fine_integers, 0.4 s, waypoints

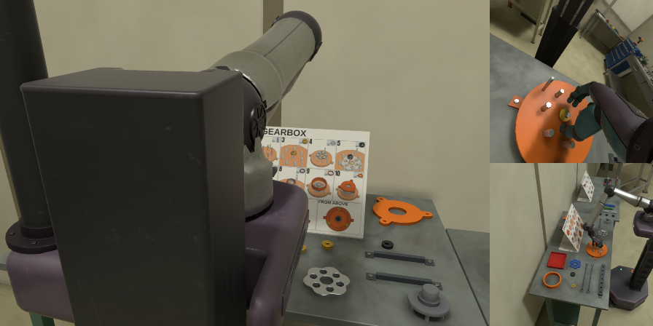R 428 130 55, -1 0 -100, -99 15 1, 46, tips 15 15 124, 24 76 125, 7 75 125, -10 41 63, -22 39 57. Base. Camera -351 -159 586, 89 27 -36, 28 -96 -1
42804,12987,5536,20449,-23763,-39,4571,1535,1498,12443,2365,7647,12545,657,7492,12526,-986,4061,6278,-2156,3893,5733,0,0,0

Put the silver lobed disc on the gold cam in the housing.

41849,5703,10948,13501,-28328,-17,7601,1551,91,12406,2362,9248,12527,602,9195,12511,-986,4063,6588,-2061,3892,5978,8,-7,0
